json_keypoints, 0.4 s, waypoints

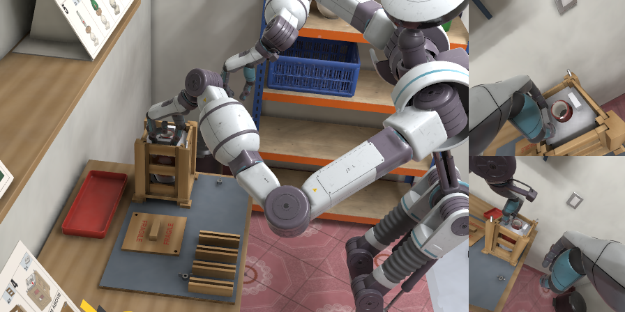R 591 -131 305, 0 0 -100, 99 -17 0, 19, tips 21 38 153, 30 77 155, 6 78 155. L 802 51 225, 1 -3 -100, -100 5 -1, 23, tips 21 -28 153, 23 -87 155, 9 -55 78. Base. Camera 603 1638 1259, -1 -83 -56, -100 -4 7
{"right": {"points": [590.3, -130.4, 425.1, 571.6, -127.5, 305.0, 609.7, -133.9, 305.2], "thumb": [21.1, 38.4, 153.4], "index": [30.2, 77.2, 154.6], "middle": [6.2, 77.6, 154.8]}, "left": {"points": [801.3, 54.6, 345.4, 780.4, 52.4, 225.3, 823.5, 50.5, 225.6], "thumb": [21.3, -27.5, 152.9], "index": [22.6, -86.7, 154.8], "middle": [8.7, -55.5, 78.1]}, "base": [0.0, 0.0, 0.000]}

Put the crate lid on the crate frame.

{"right": {"points": [590.2, -129.6, 425.5, 571.7, -127.7, 305.4, 609.8, -133.7, 305.6], "thumb": [21.0, 38.5, 153.4]}, "left": {"points": [802.1, 54.2, 346.1, 775.0, 53.1, 226.2, 828.8, 50.6, 226.1], "thumb": [21.3, -20.5, 152.9], "index": [21.6, -94.7, 154.8], "middle": [8.7, -54.5, 85.1]}, "base": [-1.0, -0.6, 0.000]}
